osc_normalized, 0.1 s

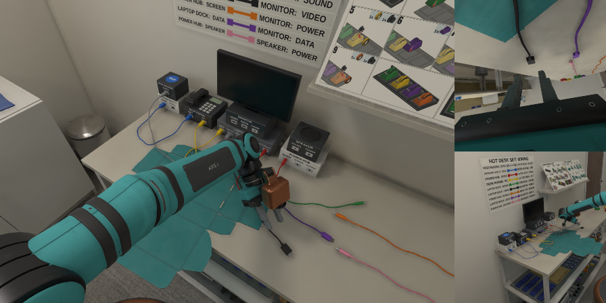R 590 -95 889, -21 -74 -64, 96 -27 0, 31. Camera 226 -213 1555, 53 43 -73, 66 -76 3

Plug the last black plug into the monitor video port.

[-0.016, -0.077, -0.061, 0.000, 0.000, 0.000, 0.44]
